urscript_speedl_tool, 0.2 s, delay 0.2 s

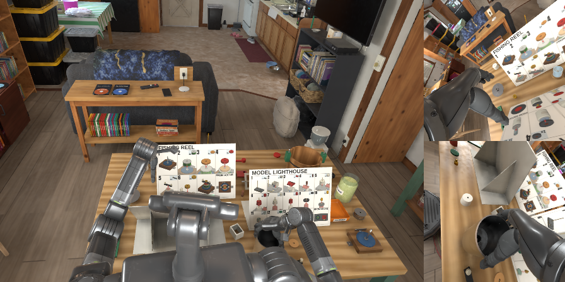R 298 1032 735, 7 100 -5, -83 9 56, 96, tips 14 -16 121, 22 101 123, 3 100 124, -14 93 122, -29 89 109. L -202 820 907, 0 100 0, 19 0 -98, 96, tips 15 12 123, 21 -106 124, 4 -106 125, -13 -107 122, -28 -104 102. Base. Camera 1161, 3 58 81, 100 -6 0

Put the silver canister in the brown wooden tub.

speedl(in_tool([-0.002, -0.013, -0.136, 0.00, 0.00, 0.00]), a=5) # right
rq_move(26) # right
set_thumb([0.000, 0.000, 0.000]) # right
set_index([0.000, 0.000, 0.000]) # right
set_middle([0.000, 0.000, 0.000]) # right
set_ring([0.000, 0.000, 0.000]) # right
set_little([0.000, 0.000, 0.000]) # right
speedl(in_tool([0.000, 0.000, 0.000, 0.00, 0.00, 0.00]), a=5) # left
rq_move(0) # left
set_thumb([0.000, 0.000, 0.000]) # left
set_index([0.000, 0.000, 0.000]) # left
set_middle([0.000, 0.000, 0.000]) # left
set_ring([0.000, 0.000, 0.000]) # left
set_little([0.000, 0.000, 0.000]) # left
set_base([0.000, 0.000, 0.00])
